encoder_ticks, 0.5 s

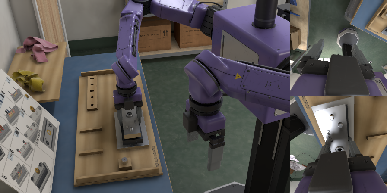R joints 110 41 59 111 -59 -81 11, 456 -144 61, 0 0 -100, 98 -22 0, 56. L joints 154 66 46 120 -24 -116 84, 402 286 268, 0 0 -100, 0 -100 0, 94. Torso joints 730. Base. Camera 707 806 837, -26 -78 -57, -94 35 -5
3297,2509,2717,3316,1379,1130,2171,56,3802,2803,2574,3411,1774,731,3000,94,730,0,0,2048

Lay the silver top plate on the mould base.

3296,2509,2716,3315,1378,1132,2170,68,3800,2802,2575,3410,1773,732,2999,94,730,0,0,2048
